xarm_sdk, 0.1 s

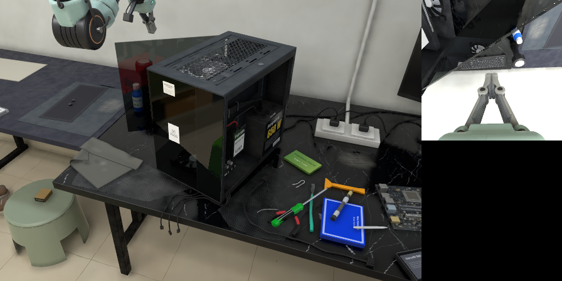R -22 464 404, 1 42 -91, -100 1 -1, 0. Base. Camera 569 -618 789, -26 77 -58, 94 33 1
arm.set_servo_cartesian([-22.4, 464.3, 404.3, -179.3, 24.6, -90.3])
arm.set_gripper_position(0)
base.move(0.0, 0.0, 0.0)

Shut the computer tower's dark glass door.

arm.set_servo_cartesian([-25.2, 463.4, 372.3, -180.1, 25.0, -91.1])
arm.set_gripper_position(1)
